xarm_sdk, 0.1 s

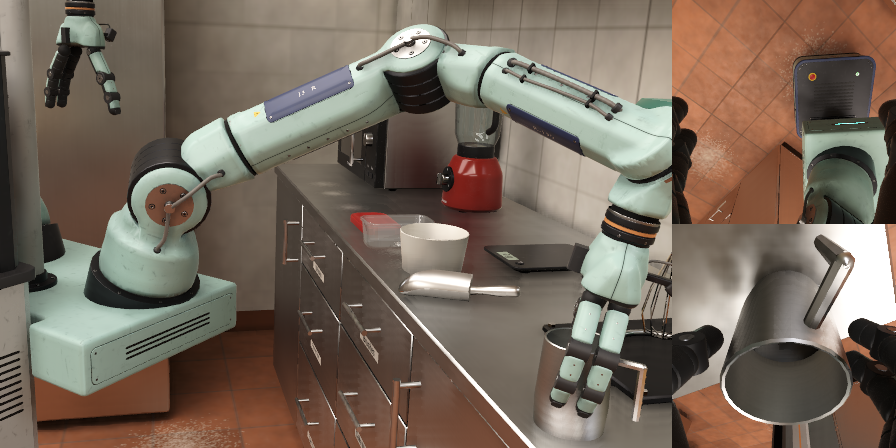R 133 -818 69, -6 20 -98, -96 -27 0, 103, tips 0 -63 177, 15 63 178, -15 63 178. L 341 295 299, 0 0 -100, 0 -100 0, 152, tips 0 92 177, 15 -91 178, -15 -91 178. Camera -732 -995 447, 83 50 -24, 53 -85 4
right.set_servo_cartesian([132.8, -817.7, 68.6, 179.8, 12.2, -74.7])
right.set_gripper_position(577)
right.move_thumb(0.0, -63.0, 176.7)
right.move_index(15.2, 63.3, 178.2)
right.move_middle(-15.2, 62.5, 177.8)
left.set_servo_cartesian([341.5, 295.2, 299.1, -180.0, 0.0, 0.0])
left.set_gripper_position(850)
left.move_thumb(0.0, 92.0, 176.6)
left.move_index(15.2, -90.6, 178.0)
left.move_middle(-15.2, -90.6, 178.0)

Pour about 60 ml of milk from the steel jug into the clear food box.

right.set_servo_cartesian([132.8, -817.8, 68.6, 179.8, 12.2, -74.7])
right.set_gripper_position(550)
right.move_thumb(0.0, -63.1, 176.7)
right.move_index(15.2, 58.2, 178.2)
right.move_middle(-15.2, 56.5, 177.8)
left.set_servo_cartesian([341.4, 295.3, 299.0, -180.0, 0.0, 0.0])
